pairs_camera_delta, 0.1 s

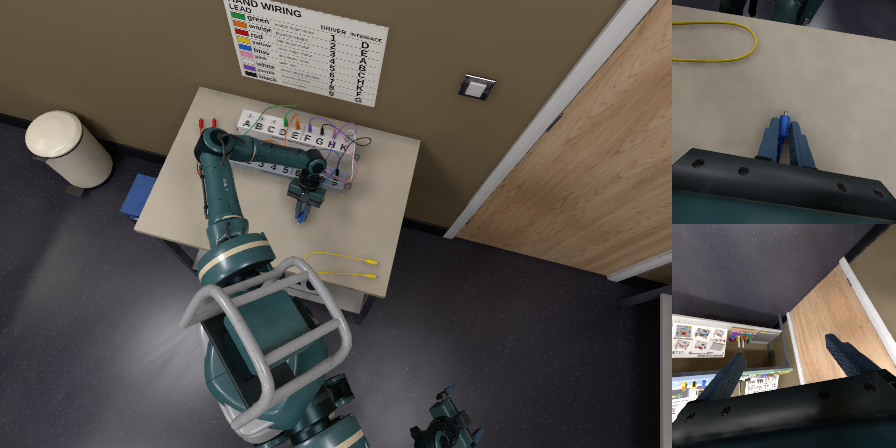R 341 488 1158, 60 -5 80, -47 -83 30, 110. L -113 -25 1423, -23 76 61, -92 -37 11, 15. Base. Camera 1344, 3 -35 -93

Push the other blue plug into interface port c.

L: position x=+0 y=+0 z=+0 grip=-15 | base forward=+0 left=+0 turn_left=+0.0
